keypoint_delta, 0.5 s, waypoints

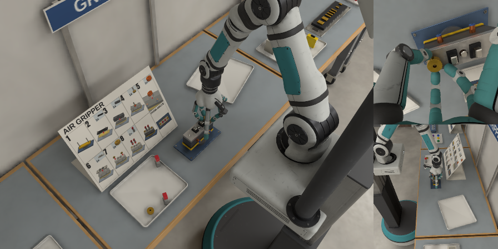R 88 1108 827, -1 99 -12, -92 4 39, 31, tips 0 -24 147, 112 -37 129, 13 19 146, -14 19 146, -112 -36 129. Base. Camera 1217, 0 81 58, 100 -1 0

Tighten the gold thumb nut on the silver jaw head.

R500500500479501509521500492t500506499i500500501m497494500r503496500l500500500 B500500500
